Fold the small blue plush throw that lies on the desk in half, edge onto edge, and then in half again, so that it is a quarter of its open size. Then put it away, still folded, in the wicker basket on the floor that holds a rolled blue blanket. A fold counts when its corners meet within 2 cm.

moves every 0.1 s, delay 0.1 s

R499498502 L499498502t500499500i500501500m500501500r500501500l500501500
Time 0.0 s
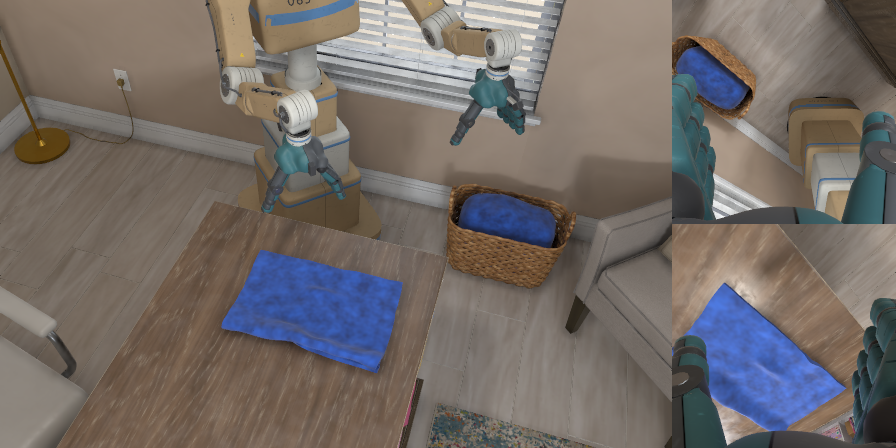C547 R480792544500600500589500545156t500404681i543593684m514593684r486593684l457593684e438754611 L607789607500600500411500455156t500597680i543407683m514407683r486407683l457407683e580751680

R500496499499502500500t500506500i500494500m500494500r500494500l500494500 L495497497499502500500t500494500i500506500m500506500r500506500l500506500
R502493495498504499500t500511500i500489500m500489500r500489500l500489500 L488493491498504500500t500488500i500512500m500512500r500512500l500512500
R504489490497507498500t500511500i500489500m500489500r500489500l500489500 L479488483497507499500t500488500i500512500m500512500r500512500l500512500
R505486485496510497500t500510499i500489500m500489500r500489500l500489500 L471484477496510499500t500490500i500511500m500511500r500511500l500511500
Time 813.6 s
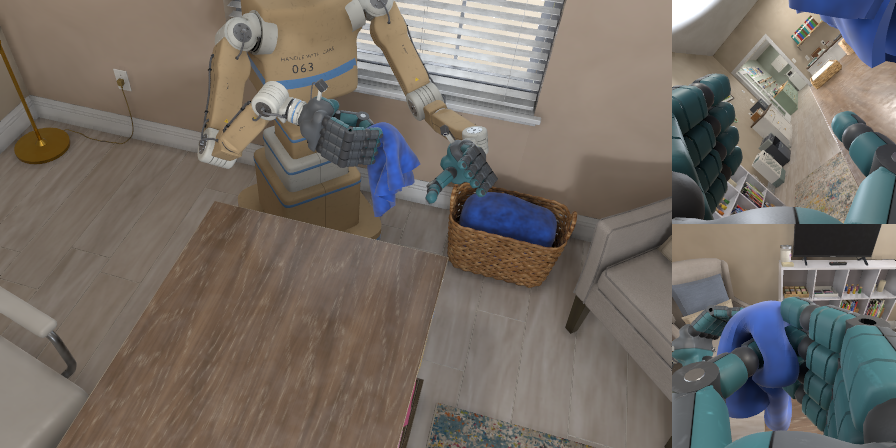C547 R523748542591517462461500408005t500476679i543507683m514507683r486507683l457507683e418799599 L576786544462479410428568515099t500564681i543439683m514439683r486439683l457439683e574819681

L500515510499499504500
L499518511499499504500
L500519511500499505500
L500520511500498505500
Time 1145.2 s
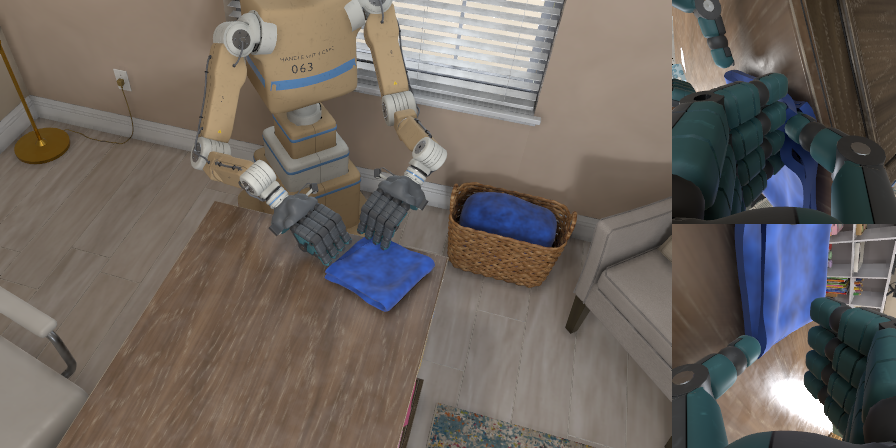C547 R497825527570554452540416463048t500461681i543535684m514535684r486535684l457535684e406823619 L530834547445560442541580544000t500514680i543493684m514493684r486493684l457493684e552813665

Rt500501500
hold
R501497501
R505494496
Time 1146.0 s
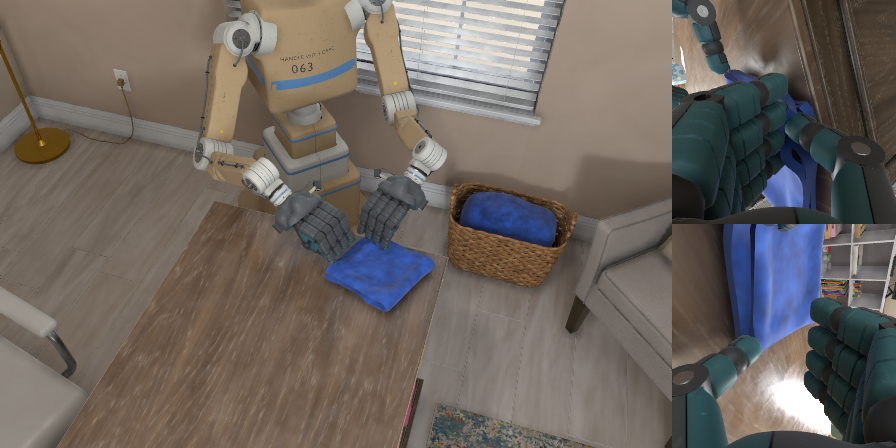C547 R502822523570554453540416463047t500462681i543535684m514535684r486535684l457535684e413820614 L530834546445560442541580544000t500514680i543493684m514493684r486493684l457493684e552813665

R510497495
R507499496
R505499497
R504500498
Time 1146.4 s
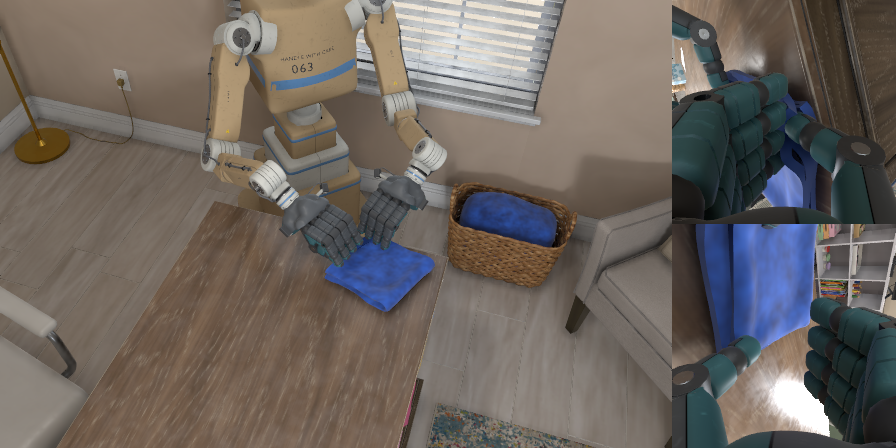C547 R505822519570554453540416463047t500462681i543535684m514535684r486535684l457535684e417819613 L530834546445560442541580544000t500514680i543493684m514493684r486493684l457493684e552813665

R504501498
R503503499
R503503500
R502504500
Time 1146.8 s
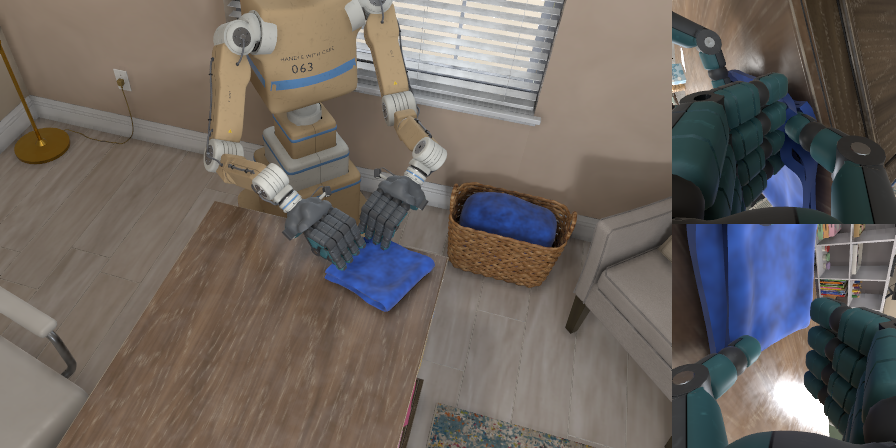C547 R507824518570554453540416463047t500462681i543535684m514535684r486535684l457535684e419819613 L530834546445560442541580544000t500514680i543493684m514493684r486493684l457493684e552813665

R501504501
R500504501
R500504501
hold
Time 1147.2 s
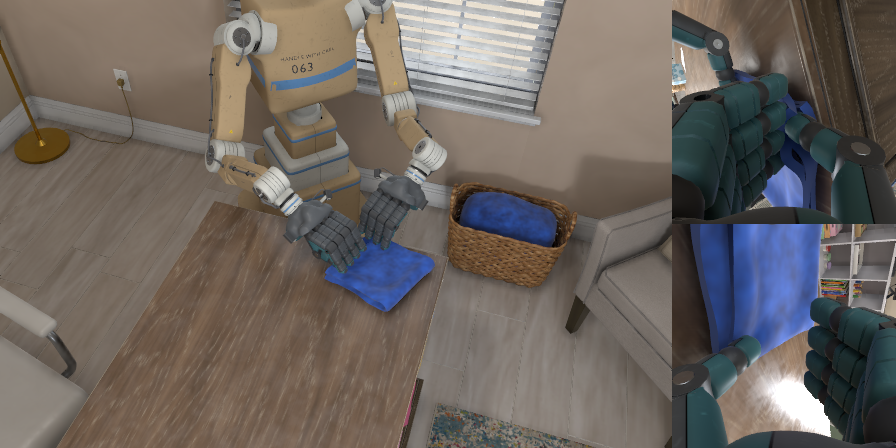C547 R507826518570554453540416463047t500462681i543535684m514535684r486535684l457535684e419820614 L530834547445560442541580544000t500514680i543493684m514493684r486493684l457493684e552813665

R500500502t500499500
R498498504500501500500
R496499506
R494499507500502500500
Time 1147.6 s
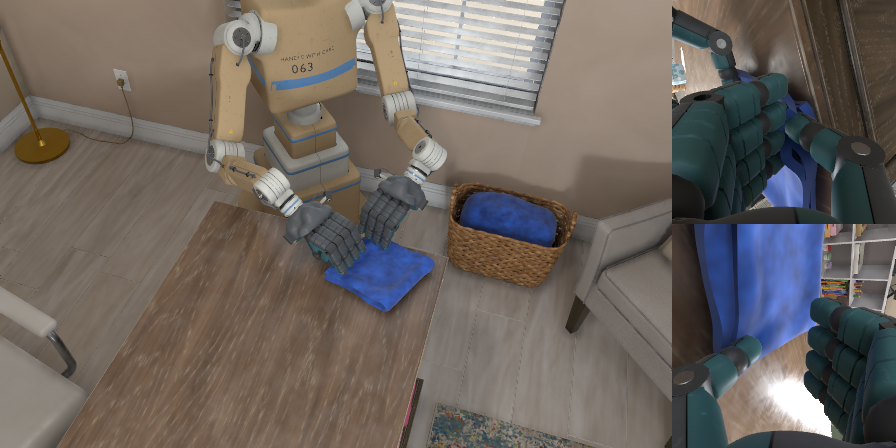C547 R507827519570554452539416462046t500463680i543535684m514535684r486535684l457535684e418821615 L530834546445560442541580544000t500514680i543493684m514493684r486493684l457493684e552813665

R493498508500502500500
R493498509500502500500t500498500
R493498509500503500500
R493499509500503500500t500497500
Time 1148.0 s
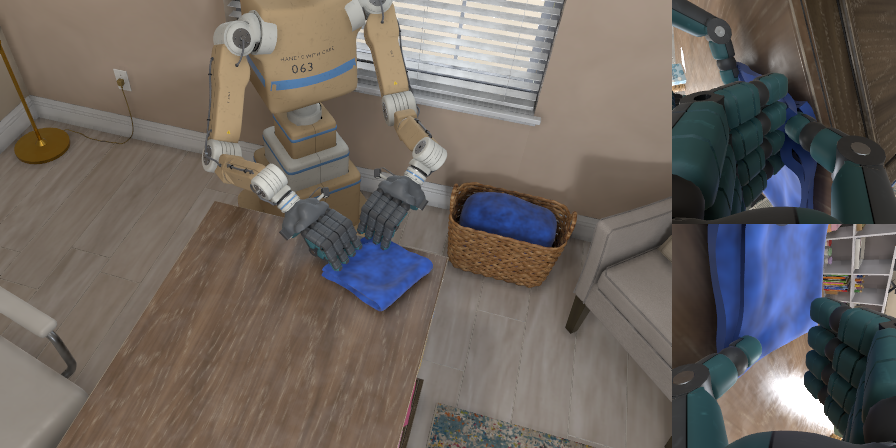C547 R504827522568554450538416461046t500463680i543535684m514535684r486535684l457535684e415823617 L530834547445560442541580544000t500514680i543493684m514493684r486493684l457493684e552813665

R494499509500502501500
R495498509500502501500
R495498508500502500500t500497500
R496499507
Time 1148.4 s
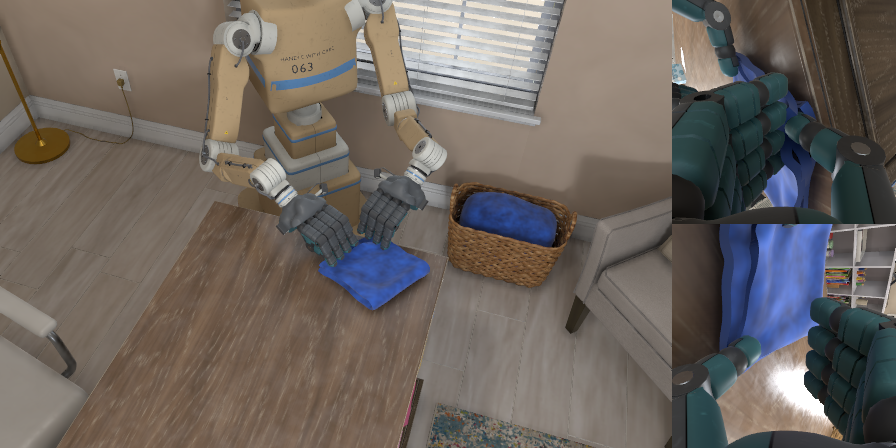C547 R501827525566554448537416460047t500462680i543535684m514535684r486535684l457535684e412826620 L530834547445560442541580544000t500514680i543493684m514493684r486493684l457493684e552813665

R498498505500501500500
R500495503
R501490502
R500486501
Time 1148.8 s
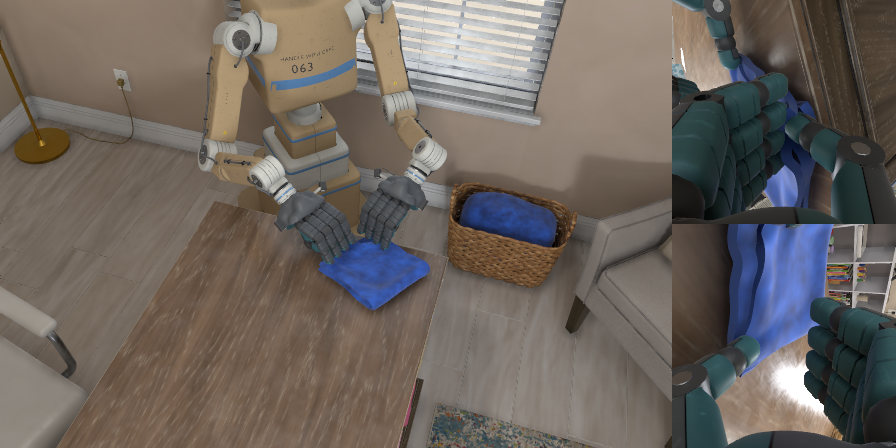C547 R500826526565554447536416459048t500461680i543535684m514535684r486535684l457535684e412826620 L530834547445560442541580544000t500514680i543493684m514493684r486493684l457493684e552813665

R500485501t500499500
R500489501t500501500
hold
hold
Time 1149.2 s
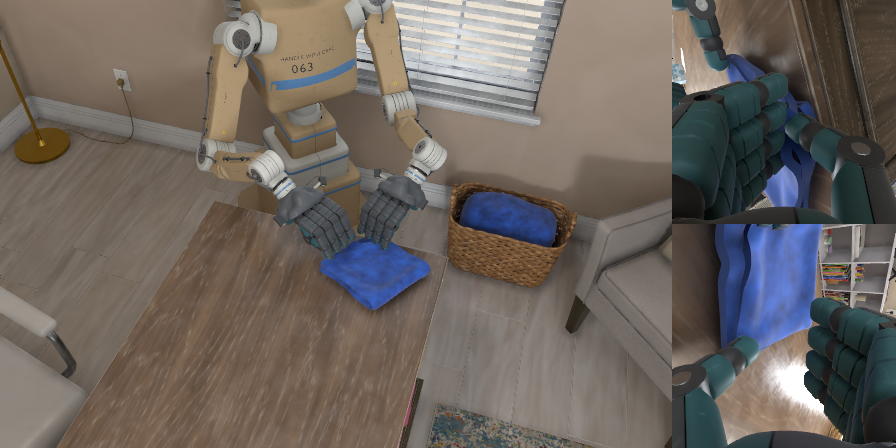C547 R500822526565554447536416459049t500460680i543535684m514535684r486535684l457535684e411824619 L530834547445560442541580544000t500514680i543493684m514493684r486493684l457493684e552813665

hold
L500500501499500500500t500486493i500505497m500505497r500505497l500505497
L500499501498500501500t500501497i500492499m500492499r500492499l500491499
L499497501498500502500t500518500i500483499m500483499r500483499l500480500
L499496501t500524501i500479500m500479500r500479500l500474500
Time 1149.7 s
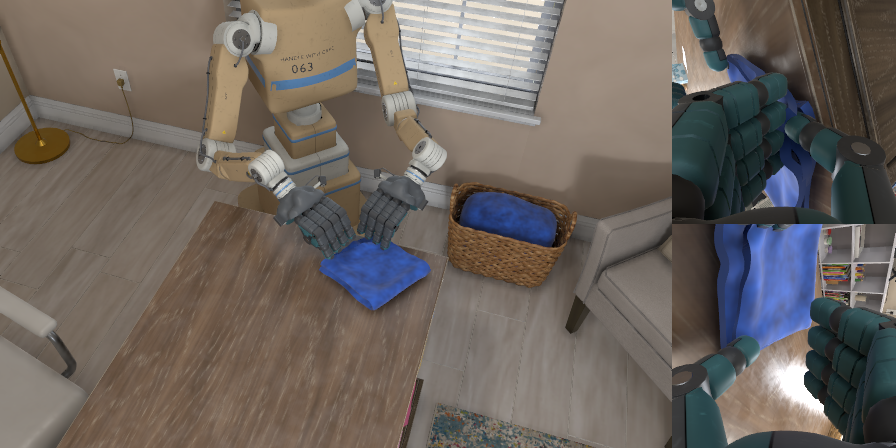C547 R500822526565554447536416459048t500461680i543535684m514535684r486535684l457535684e411824619 L530834546444558441540581542000t500514679i543489683m514489683r486489683l457489683e552814666

L500494502499500501500t500527501m500483500r500481500
L502496504499500502500t500525501i500486500m500486500r500485500l500486500
L503499506t500523501r500492500
R501499503 L504500507500500500500t500521501
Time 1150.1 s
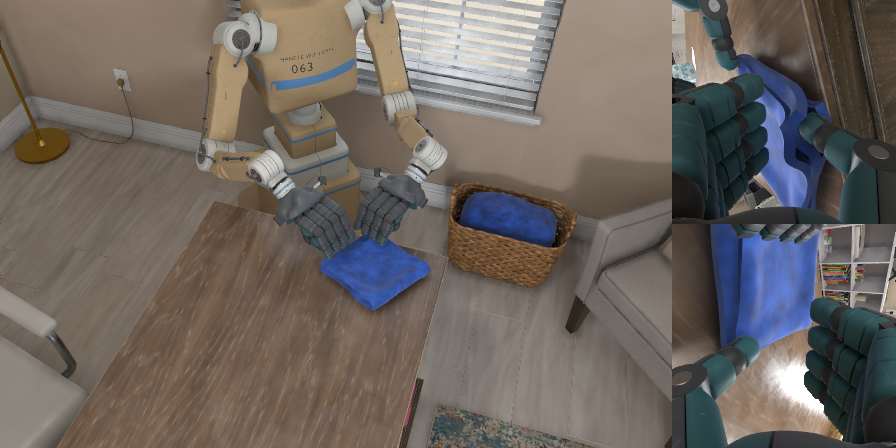C547 R500822526565554447536416459048t500461680i543535684m514535684r486535684l457535684e411824619 L529831546443555440538583540038t500531679i543468683m514468683r486468683l457468683e553814666

R501499510500499501500 L506502508t500520501
R500499518501499502500 L507503509t500519501
R501499522501499502500 L508505511t500517502
R501500523502499502500 L508507512t500516502
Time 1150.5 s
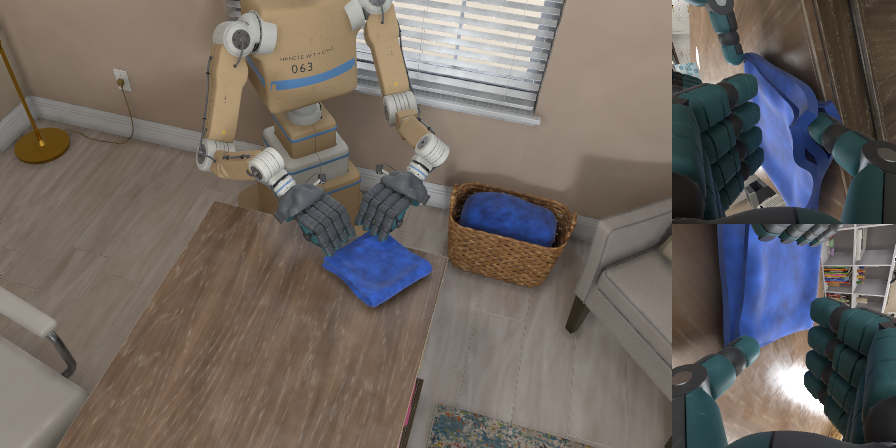C547 R500822531565555448538417459048t500461680i543535684m514535684r486535684l457535684e411826621 L531829549443555439538583539048t500539679i543465683m514465683r486465683l457465683e554816668

R500500522502499502500 L507510512
R500499521502498503500 L506508511t500510502
R500499523 L506505513t500503501
R500499524502499502500 L507506515t500491500
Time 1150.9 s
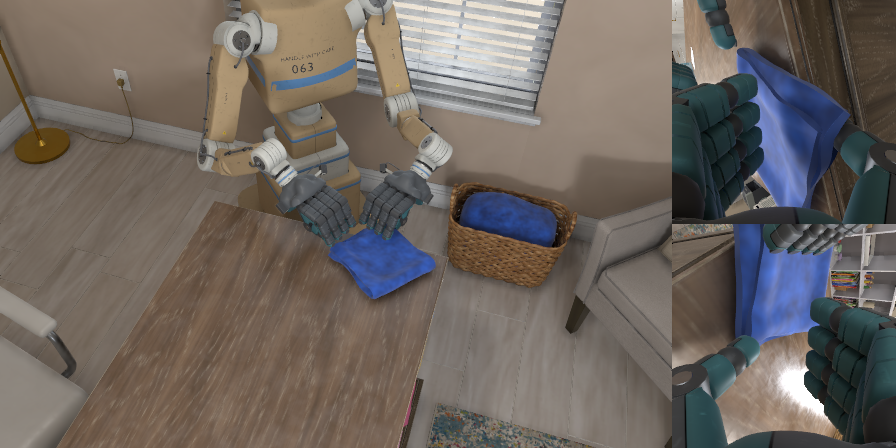C547 R500823541564559451542420458048t500461680i543535684m514535684r486535684l457535684e410829624 L534833553443556440538583541061t500552681i543465683m514465683r486465683l457465683e555820672

R500499523502499502500 L507505515t500487500
R501499522502498503500 L506504513t500487499
R501500522 L505503512
R501500520502499502500 L504502511
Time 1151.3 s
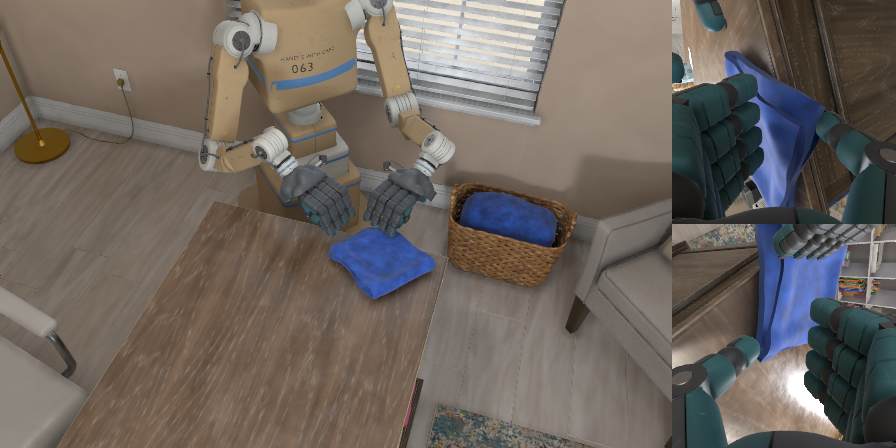C547 R500823550563562453545422456048t500461680i543535684m514535684r486535684l457535684e411831628 L537836559443556440538583540052t500542681i543465683m514465683r486465683l457465683e556824676

R500500513 L502501507t500497500
R500499505 L501499503
hold
hold
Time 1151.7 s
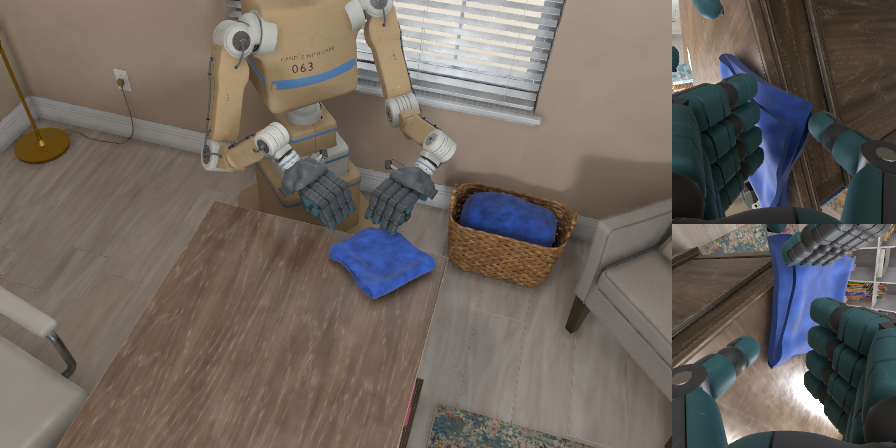C547 R500824555562564454546423455048t500461680i543535684m514535684r486535684l457535684e412832629 L538837561443556440538583540048t500539680i543465683m514465683r486465683l457465683e556825678

hold
hold
hold
L501498501
hold
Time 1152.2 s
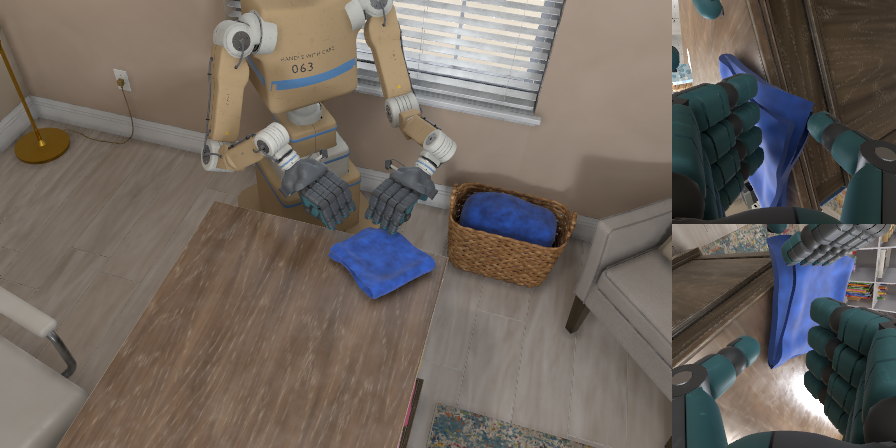C547 R500824555562564455546423455048t500461680i543535684m514535684r486535684l457535684e412832629 L538837561443556440538583540048t500538680i543465683m514465683r486465683l457465683e557825678

hold
hold
L501499503499500501500t500503500i500496500m500496500r500496500l500496500
L501499504t500509500i500491500m500491500r500491500l500491500
L501500504498499502500t500514500i500486500m500486500r500486500l500486500
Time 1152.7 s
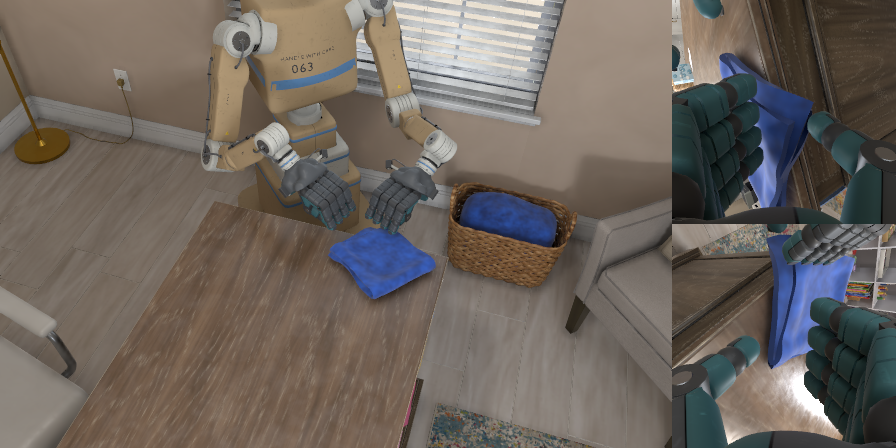C547 R500824555562564455546423455048t500461680i543535684m514535684r486535684l457535684e412832629 L539837561443555439538584540053t500540680i543462683m514462683r486462683l457462683e557825678

L500501503498498502500t500518500i500483500m500483500r500483500l500483500
L501502503498497502500t500518500i500484500m500484500r500484500l500484500
L501501502
L501502502498498501500
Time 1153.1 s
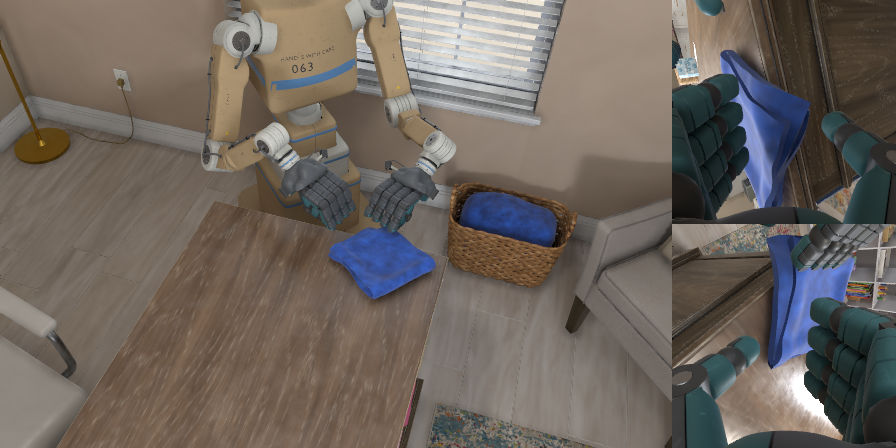C547 R500824555562564455546423455048t500461680i543535684m514535684r486535684l457535684e412832629 L539838562443552436534586539088t500557681i543444683m514444683r486444683l457444683e556828681

L500502501498498501500
L500502501498498502500
L500502500498497502500
L500503499498497501500
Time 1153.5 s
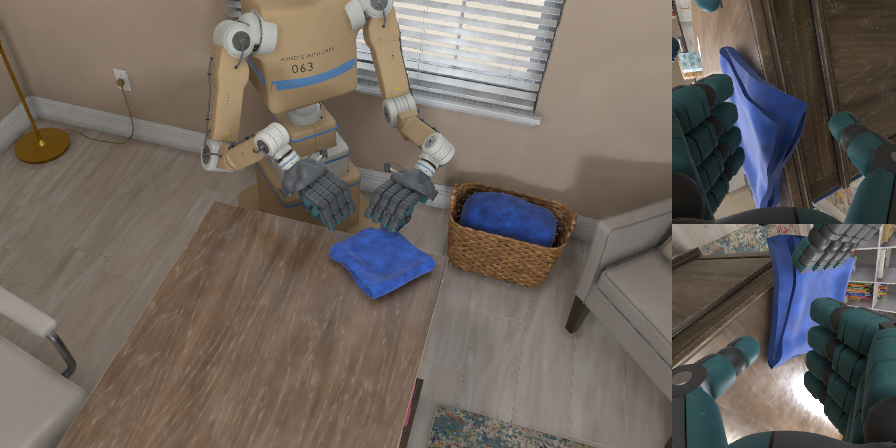C547 R500824555562564455546423455048t500461680i543535684m514535684r486535684l457535684e412832629 L539840561444548432531587538093t500561681i543442683m514442683r486442683l457442683e555830683

L500502499498498501500
L499502497499498501500
L499502496500498501500
L498502494500498500500
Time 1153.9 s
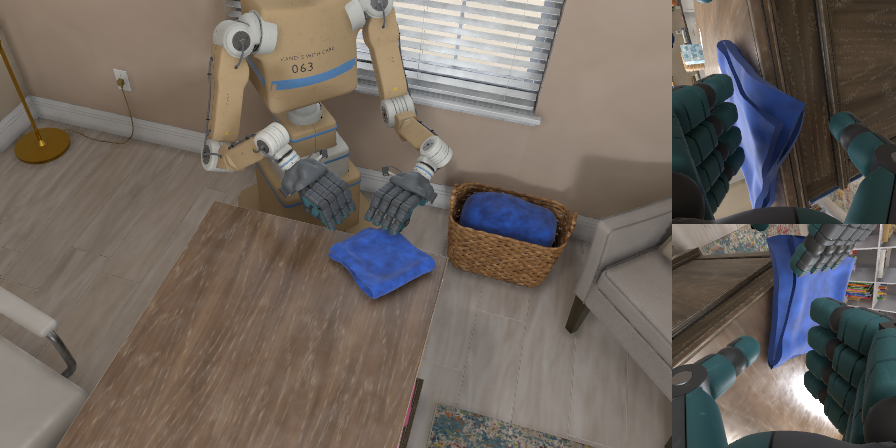C547 R500824555562564455546423455048t500461680i543535684m514535684r486535684l457535684e412832629 L539842559446547430528588537093t500561680i543442683m514442683r486442683l457442683e553831683

L497501492499497500500
L496499490500497500500
L496498488500498500500
L496496487
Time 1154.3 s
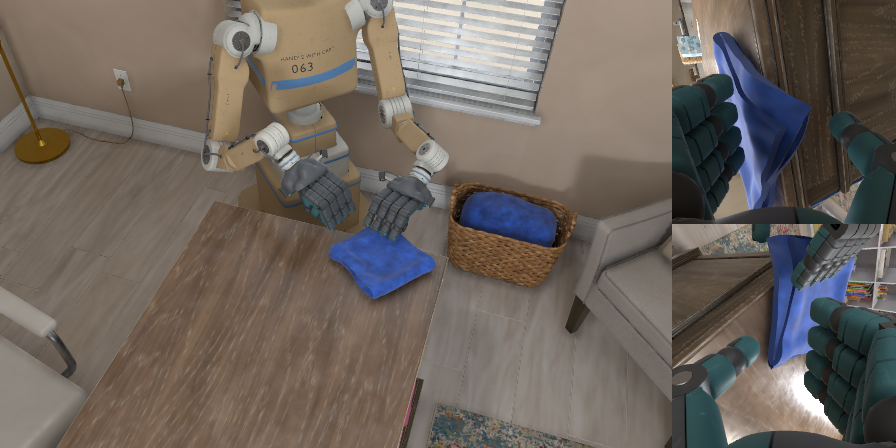C547 R500824555562564455546423455048t500461680i543535684m514535684r486535684l457535684e412832629 L537842554448547428527588538094t500561680i543442683m514442683r486442683l457442683e551829681

L496496488
L496492489
L497490492500499499500
L498487495
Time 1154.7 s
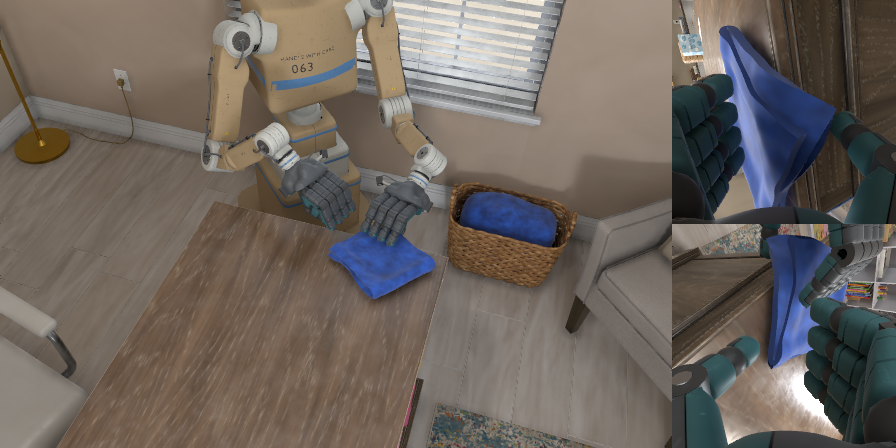C547 R500824555562564455546423455048t500461680i543535684m514535684r486535684l457535684e412832629 L536840549449547428527588538094t500561680i543442683m514442683r486442683l457442683e551825676

L499486498501500499500
L499485500502500499500
L500485501502500499500
L500487502502500499500
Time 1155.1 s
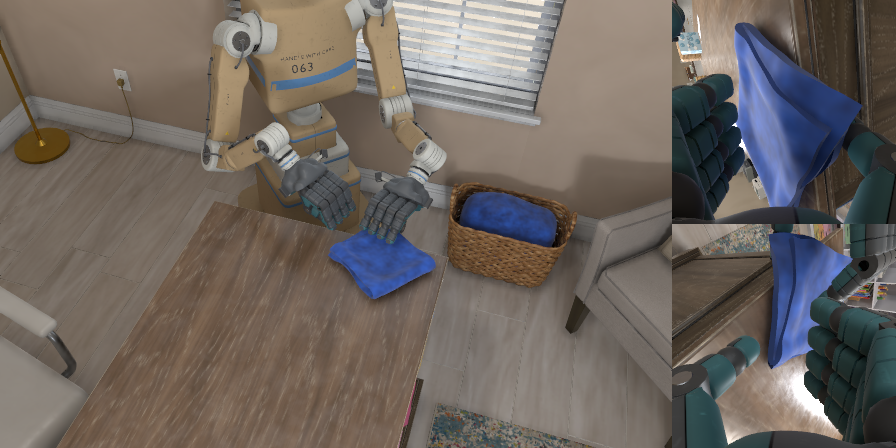C547 R500824555562564455546423455048t500461680i543535684m514535684r486535684l457535684e412832629 L535835548450550429528587541094t500561680i543442683m514442683r486442683l457442683e551823674

L500487503502500498500
L500488504
L500489503501500499500
hold
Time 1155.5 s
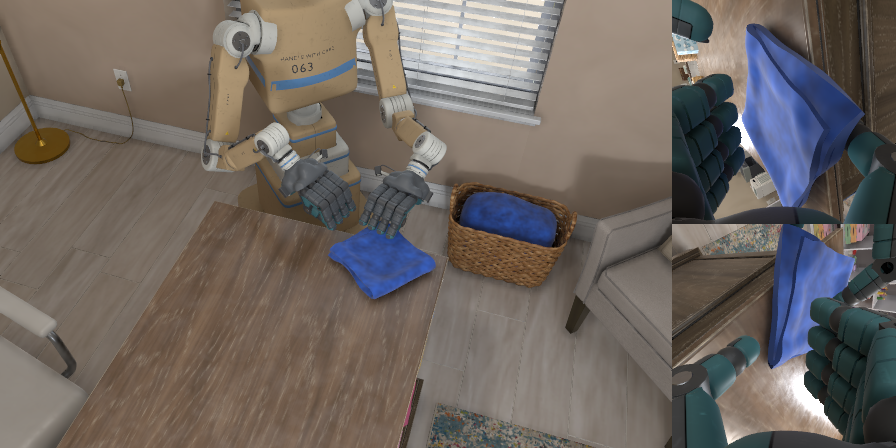C547 R500824555562564455546423455048t500461680i543535684m514535684r486535684l457535684e412832629 L535831549451552430530585543094t500561680i543442683m514442683r486442683l457442683e551822672

hold
hold
hold
R502500509498499499500 L500497502
R504502517497499499500
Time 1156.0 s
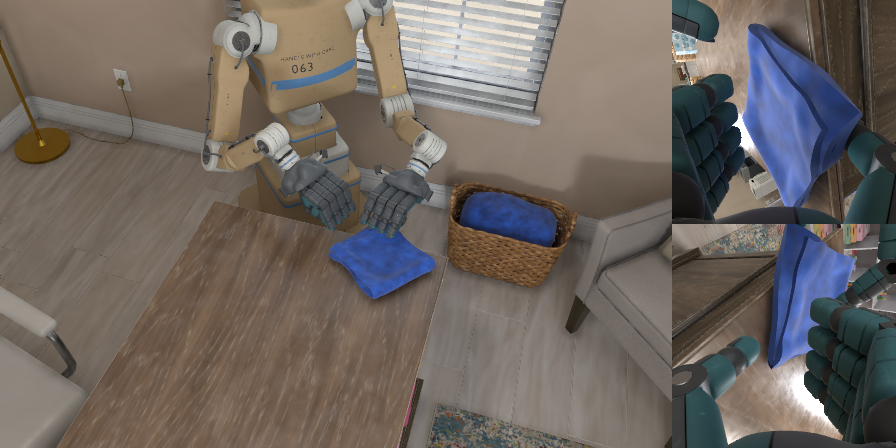C547 R500824555563563455546423456048t500461680i543535684m514535684r486535684l457535684e412833630 L535830549451553431530585543094t500561680i543442683m514442683r486442683l457442683e552821672

R505504521496500498500
R507504521496499498500
R507506520496499498500
R508507519496500498500
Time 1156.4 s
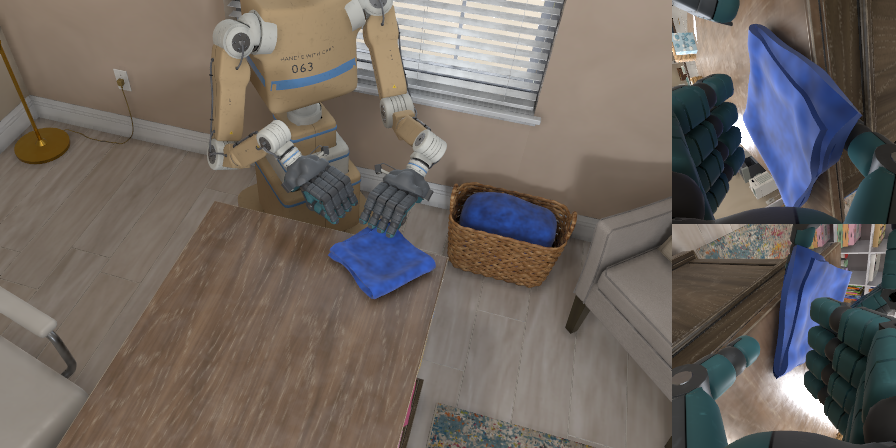C547 R503826563565559452544419461048t500461680i543535684m514535684r486535684l457535684e417841642 L535830549451553431530585543094t500561680i543442683m514442683r486442683l457442683e552821672

R508509516496500498500
R508508513497499498500
R506507509498500498500
R505505506498500499500
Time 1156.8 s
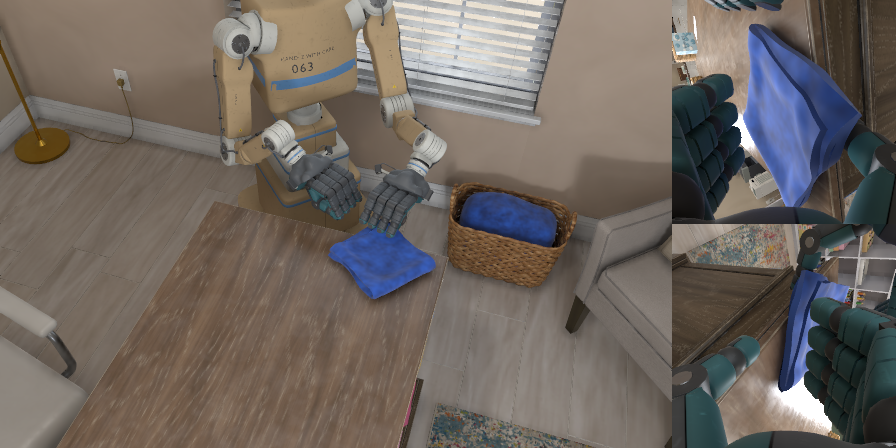C547 R506830569567554449542416465048t500461680i543535684m514535684r486535684l457535684e423846654 L535830549451553431530585543094t500561680i543442683m514442683r486442683l457442683e552821672

R505505505498500499500
R505504505498500499500
R505505506499500499500
R505505505498500499500
